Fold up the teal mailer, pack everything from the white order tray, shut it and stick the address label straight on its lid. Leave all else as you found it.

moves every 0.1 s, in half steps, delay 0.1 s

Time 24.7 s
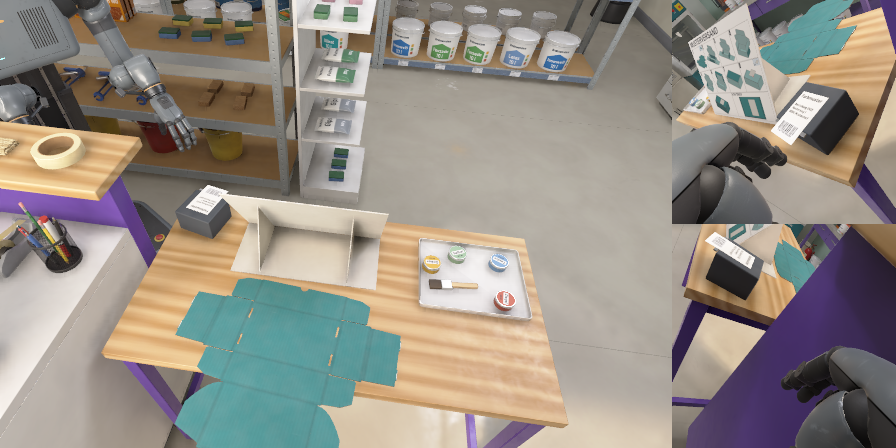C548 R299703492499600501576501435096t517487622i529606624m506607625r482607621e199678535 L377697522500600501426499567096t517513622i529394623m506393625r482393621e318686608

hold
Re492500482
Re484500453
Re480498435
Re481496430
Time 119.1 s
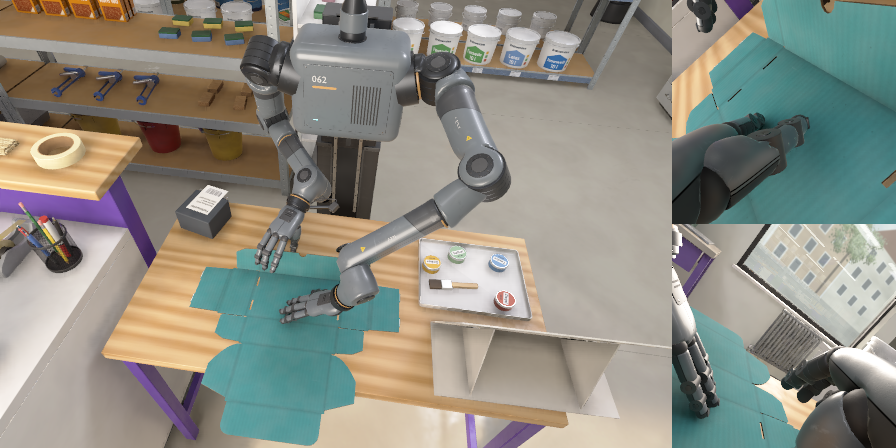C548 R474716417480592466456460420096t517487622i529606623m506607625r482607621e457683536 L502740386512599496597487479049t571413586i534354592m506341594r478352593e582633408

hold
Lm500506508
Lm500507508
Lm500507509
hold
Lm500507509
L502510501
L502514501m500508509
R499500497 L503518502m500508510
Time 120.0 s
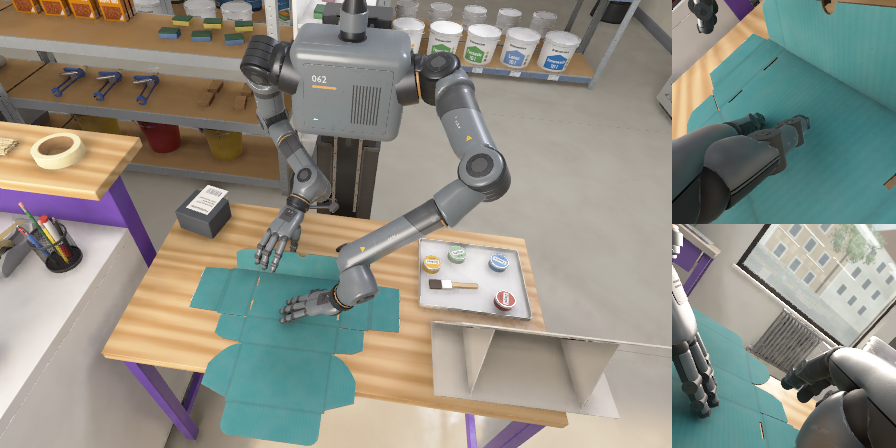C548 R473716418480592466456460420096t517487622i529606623m506607625r482607621e457683536 L502740386512599496597488479048t571413586i534354592m506342595r478352593e582633408

R499500495 L503520502
R497500489497500501500 Lm500509511
R497498482496498502500 Lm500510513
R497498477495498504500 Lm500511513
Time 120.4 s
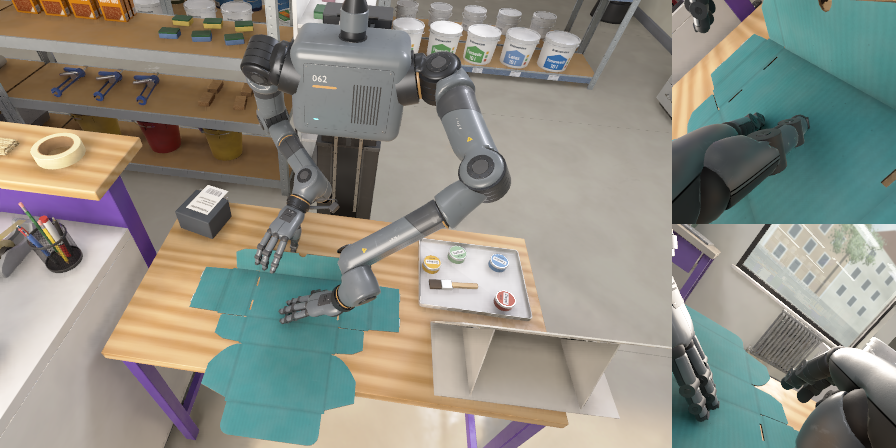C548 R474716417480591465456459420096t517487622i529606623m506607625r482607621e457683535 L502741386510599496597490479049t571413586i534354592m506341594r478352593e582635408

R496500475495498501500 Lm500511514
R495502476497498501500
R495502476503498499500e491512476 Lm500512514
R495504474504500498500e486514469
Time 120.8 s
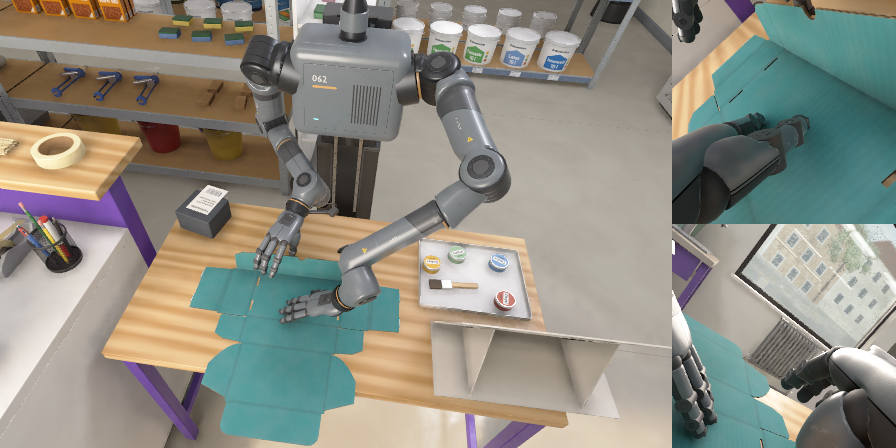C548 R473715412479590462458456420096t517486621i529606623m506607625r482607621e457685532 L502741386509599496597490479048t571413586i534354592m506342595r478352593e583635409

R495504474505500496500t501502501e488512470
R495504481t501503501e493510477 Lm500512514
R497502489503500499500t501504501e495504488
L503516502m500513514
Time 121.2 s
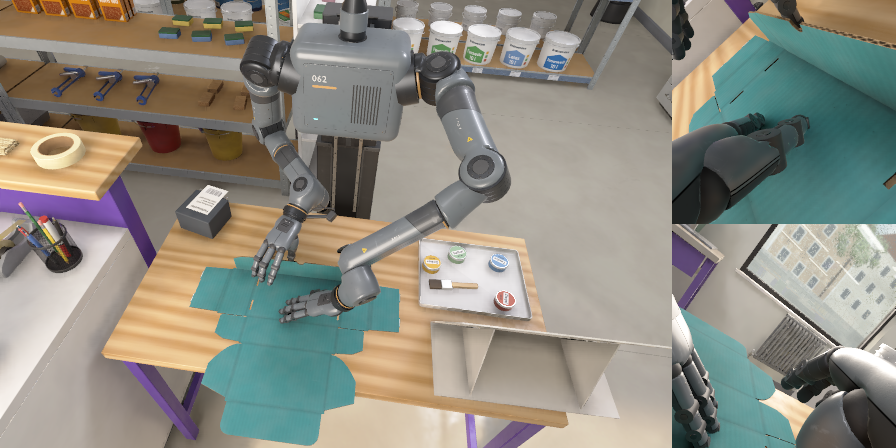C548 R472716408481592465458460419096t516485621i529606623m506607625r482607621e454688526 L502741386509600496597490479048t571413586i534354592m506342596r478352593e583635409

Rt501505502
Rt501505502 Lm500513514
Rt501505502 Lm500513514
hold
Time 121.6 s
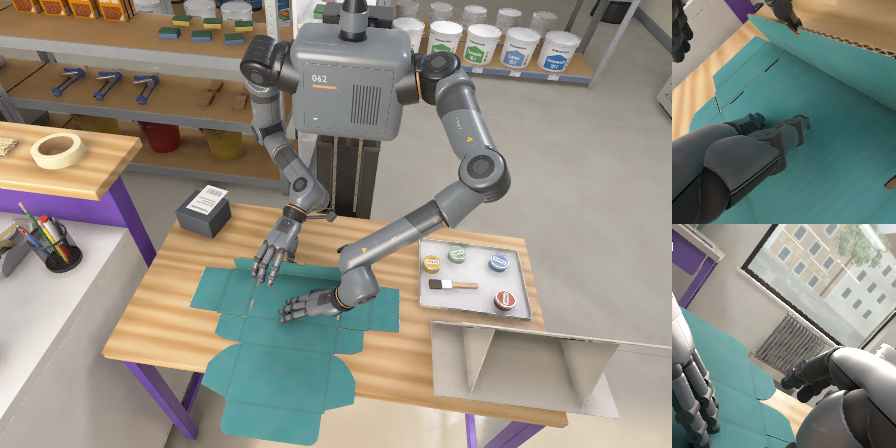C548 R472716408481592465458460418096t517486622i529606623m506607625r482607621e454688526 L501741386509600496597491479048t571413586i534354592m506343596r478352593e583635409

R496504491
R494506483503502499500e492508479 Lm500513514
R495508476504502498500t501505502e485510470 Lm500513515
R495508476504500498500e485508470
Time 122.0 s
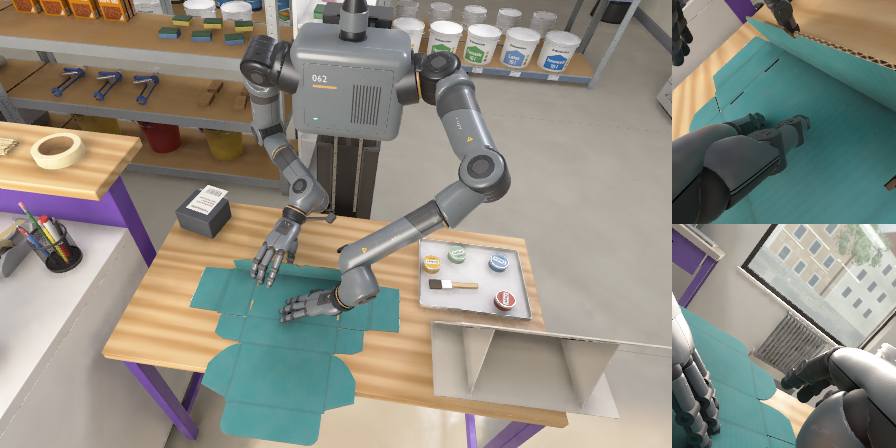C548 R472716406481592466457461418096t517487622i529606623m506607625r482607621e453688524 L501741386509600496597491479048t571413586i534354592m506343596r478352593e583635409

R494510478504500498500e491508476
R496512479504500498500e498506480
R496514479505500496500
R496514479506500497500
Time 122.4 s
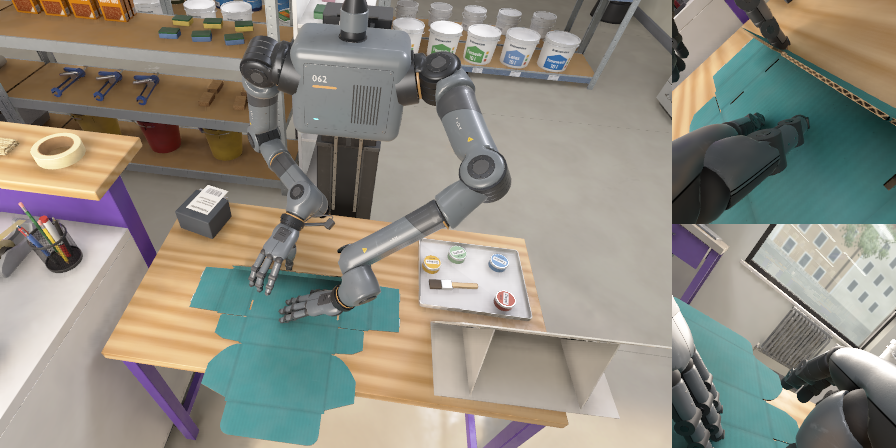C548 R472718402483593469457465417096t517487622i529606623m506607625r482607621e451690518 L502741386509600496597491479048t571413586i534354592m506343597r478352593e583635409

R496514479505500499500
R494514478504500498500e489506475
R496510484504500498500t502504501e484504479
R496506491t502504501
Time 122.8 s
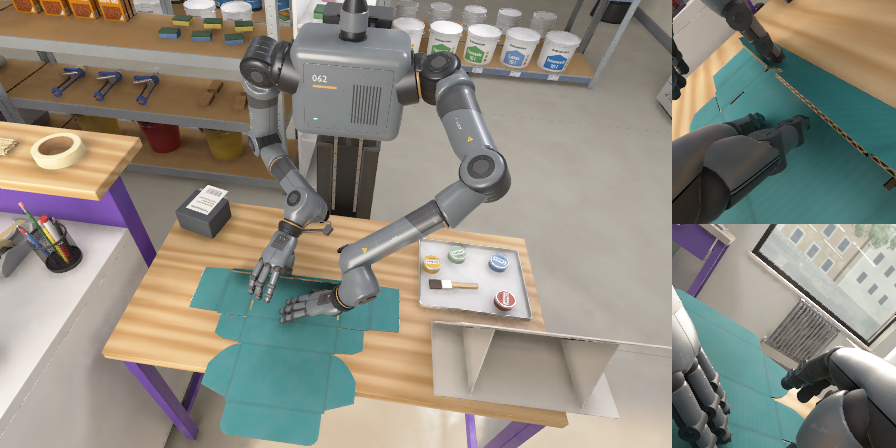C548 R471720399485595473456469416096t516487622i529606623m506607625r482607621e451691514 L502741386509600496597491479048t571413586i534354592m506343597r478352593e583635409

Lm500514515
hold
Rt502505502
hold
Rt502503501
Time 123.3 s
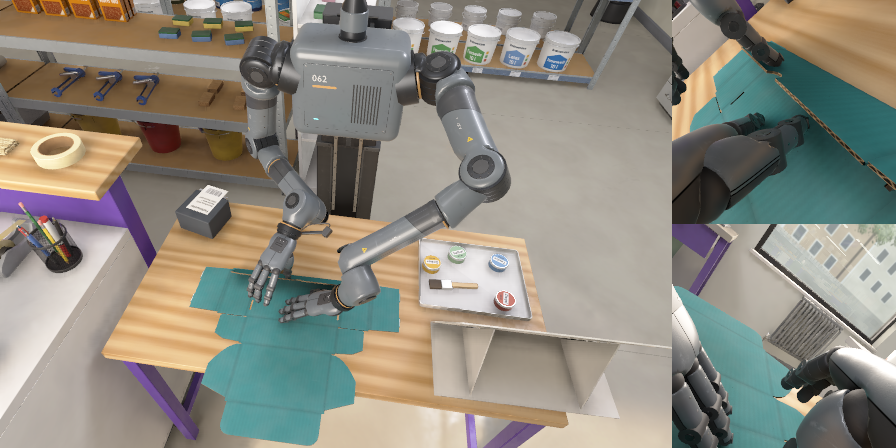C548 R471721398486596474456471415096t517487621i529606623m506607625r482607621e450691512 L501740386508600496597491479047t571413586i534354592m506344597r478352593e583635409

Rt502502501
Rt502500500
Rt502499500
Rt501497499
Rt501496498
hold
